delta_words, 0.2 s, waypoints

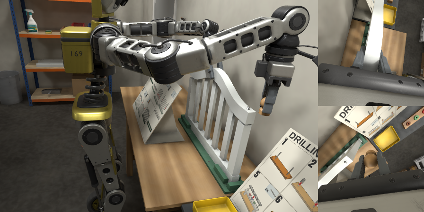R 292 231 542, 0 100 0, -24 0 -97, 29. L 240 252 865, 14 79 -60, -97 0 -22, 28. Base. Camera 588, 2 41 91, 100 -5 0

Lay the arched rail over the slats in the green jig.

R right 0 close 28 L left 1 down 2 tipnear 1 close 28 B500500500
